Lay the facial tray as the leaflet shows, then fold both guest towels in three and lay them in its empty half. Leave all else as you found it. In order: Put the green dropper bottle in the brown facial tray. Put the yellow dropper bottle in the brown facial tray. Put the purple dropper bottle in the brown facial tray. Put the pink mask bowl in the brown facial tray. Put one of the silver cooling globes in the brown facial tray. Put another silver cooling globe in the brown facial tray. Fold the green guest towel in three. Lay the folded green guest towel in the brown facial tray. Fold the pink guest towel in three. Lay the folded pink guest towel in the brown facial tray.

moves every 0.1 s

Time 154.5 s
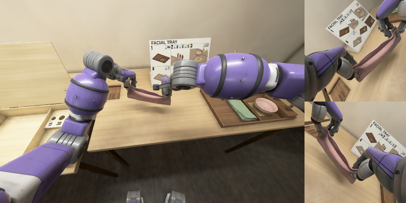C551 R516593336501600501487499599004t514537624i521555625m504556625r487550622e591536288 L473593348500600500452500412005t517464623i521444625m504443624r487448621e431589276 E503551

Rm500496498 B527470427
B528470424
B528470423
Rm500496499 L499500499 B528469422
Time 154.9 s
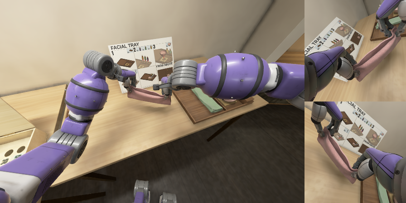C551 R516594336501600500487500599004t514537624i520555625m504556625r487550622e595536286 L472593348500600500452500412005t517464623i521444625m504443624r487448621e434588279 E503551

B527471427
B526472431
B523476439
B519480447
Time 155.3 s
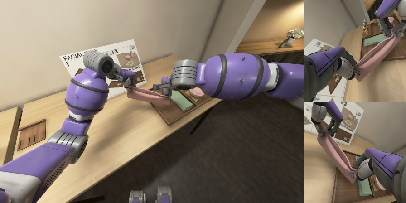C551 R515594335501600500487500599004t513537624i520555625m504556625r487550622e593536286 L472594347500600499452499412005t517463623i521444625m504443624r487448621e432588277 E503551

B517483455
B513487466
B509491477
B504496490
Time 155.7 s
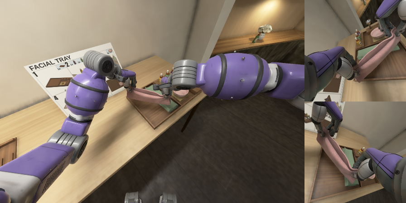C551 R515594335500600500487500599004t513537624i520555625m504556626r487550622e590536287 L472594347500600499452499412005t517463623i521444625m504443624r487448621e430588275 E503551

hold
hold
R500500500
hold
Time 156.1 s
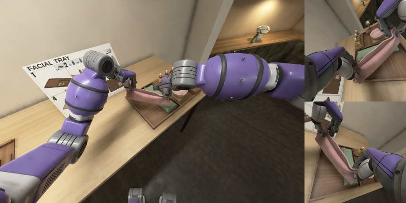C551 R516593336501600500487500599004t513537624i520555625m504556626r487550622e591536288 L472593348500600500452500412005t517463623i521444625m504443624r487448621e430589276 E503551

hold
hold
hold
hold
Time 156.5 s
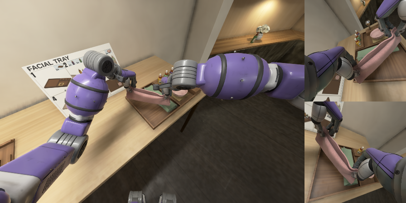C551 R516594336501600500487500599004t513537624i520555625m504556626r487550622e591536287 L472594348500600500452500412005t517463623i521444625m504443624r487448621e430589275 E503551

hold
hold
R500501499500505500500 L502501506500505500500
R499502498500511500500 L505502513500511500500
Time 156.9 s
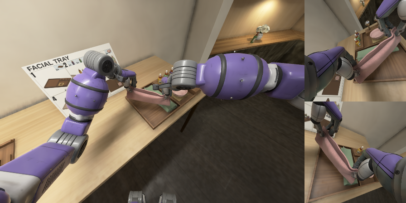C551 R516594336501600501490500600004t513537624i520555625m504556626r487550622e590537288 L473594349500600500449500414005t517463623i521443625m504443624r487448621e430588276 E503551

R498504497500516500500 L508503520500516500500
R497505496500520500500 L510504525500520500500
R496506496500522500500 L512506527501522499500
R495508497500523500500e476507511 L514508526501522499500
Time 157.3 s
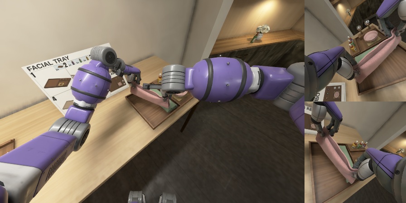C551 R515595334500600500514500599004t513537624i520555625m504556626r487550622e584540291 L476595357500600499430499428005t518463623i521443625m504443624r487448621e433581284 E503551

R493513497501522500500e474509511 L515513524501522499500
R493519498502519499500 L514518521502520498500
R495528499504512498500 L509528513503512496500
R497535499506506497500 L503535505504505494500
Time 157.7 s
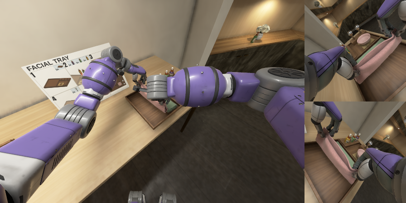C551 R512604333502600503544496590004t512537624i520554625m504556626r487550622e574546295 L483604367503600501412504454005t518463623i521443625m504443624r487448621e438576290 E503551

R495535495509502495500 L495536497505501491500
R490532491512500493500e477520501 L490532493507500488500t498492498
R486526488515500492500e471519501 L485526489508500485500
R484521486517500492500e467520499 L483522486508500483500
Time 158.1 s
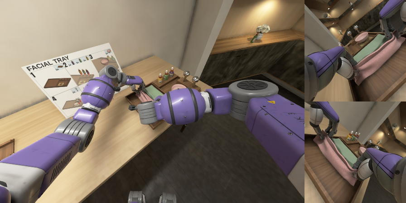C551 R509618331512597520545477586003t512537624i520555625m504557626r487550622e564556295 L480618365521597510413523456004t518462623i521442625m504443625r487448621e435585281 E503551

R486516487514499493500 L485516488507500486500t498492498i500508498
R489512490510500495500t504511497i500493498m500496498 L488512491506499490500t498493498i500507498
R492506493t504502499i500501500m500503499r500508501 L492506494t498501499i500500499m500495500r500493502
R494501494499500500500t503485501i501517501m500512500r499521502 L495501495499500501500t497517501i500486500m500483501r500484502
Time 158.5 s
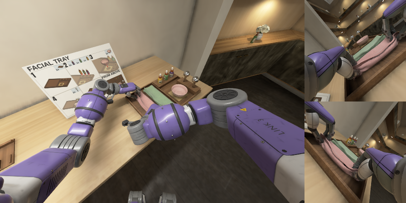C551 R504623327518592535543460581004t512538624i521556626m504558626r487551622e554562294 L475623362535592519419540458006t518462623i521441626m504441625r487446622e432591272 E503551

R496497496496500501500t503474501i500525500m500523500r500530500 L496497496498501504500t497527501i500481500m500479501r500475500
R496494497496500502500t501475500i500520499r501522499 L497494497498501503500t498525501i500479500m500485500r501481499
R497493498i500514499m500514499 L497493498498500502500t500514500i500486499m500489499
R498492499499500501500r500506499 L498492498t500505500r500492499
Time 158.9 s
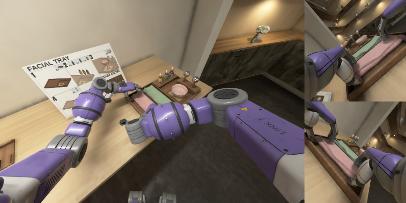C551 R502621325517594531543465583054t515512624i521580625m504581626r488580622e554561294 L473621360531594516417535457054t515489624i521419626m504420625r488422622e430591272 E503551

R499482500496500502500i500503500 L499482499498500505500i500498500m500496500
R499474499492500504500e510483506 L499474499496500508500
R499481500494500503500r500501500e507487505 L499480499497500506500
R499493500
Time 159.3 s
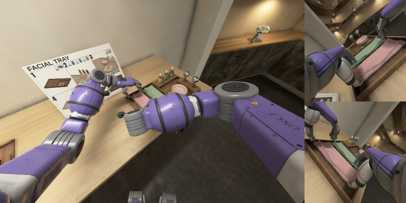C551 R501613325513596524544473586059t515510624i521583625m504583625r487584622e557556296 L472612359523596513414527456059t515490624i521417626m504417625r487416621e427588275 E503551

L500500500
hold
hold
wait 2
L500500499
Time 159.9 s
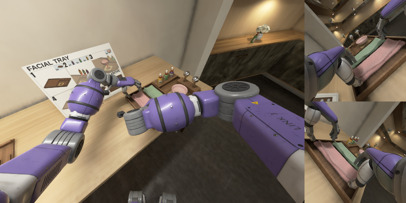C551 R501612325513596523544473586059t515510624i521583625m504583625r487584622e557556296 L472612359524596512414527456058t515490624i521417626m504417625r487416621e428588275 E503551

hold
hold
hold
R498489499496500502500 L498490499498500504500
R496478496492500504500t500498500i500503500m500502500r500503500 L496478496496500508500t500502500i500497500m500497500r500497500
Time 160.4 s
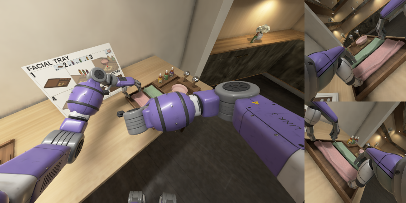C551 R501612324513597523544474586059t515510624i521583625m504583625r487584622e558556296 L472612359523597512414526456058t515490624i521417626m504417625r487416621e427587276 E503551

R495467491489500505500t500495500i500506500m500506500r500506500e506478506 L495467490494500510500t500506500i500494500m500494500r500494500
R494461485489499506500e504464509 L496463484494500510500
R495467483493500504500e501464508 L496468483496500507500
R498478485496500501500e497473506 L498478485
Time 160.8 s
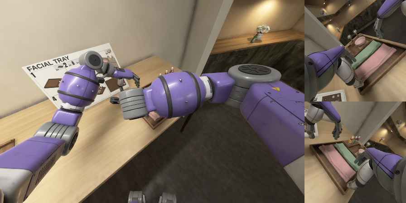C551 R498596318504600508546491589069t515505624i521589625m504589625r487589622e559544299 L470596353508600504411509455070t515495625i521411626m504411625r487411621e423582279 E503551

R499490492e498487503 L499491492499500501500
Re499496501
R500499500 L500499500
hold
